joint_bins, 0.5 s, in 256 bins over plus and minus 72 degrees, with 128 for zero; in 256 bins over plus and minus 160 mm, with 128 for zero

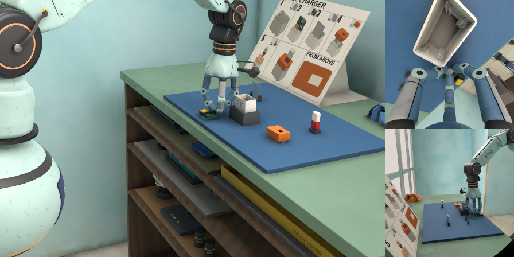R joints -25 51 71 -3 54 -162, 528 269 35, -6 -1 -100, -99 -16 6, 13, tips 0 -13 146, 13 8 146, -13 7 147. Torso joints 268. Base. Camera -88 -1069 545, 35 86 -36, 93 -37 2

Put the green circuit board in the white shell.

128 127 128 128 129 128 0 128 128 128 128 128 128 128 128 128 128 128 128 128
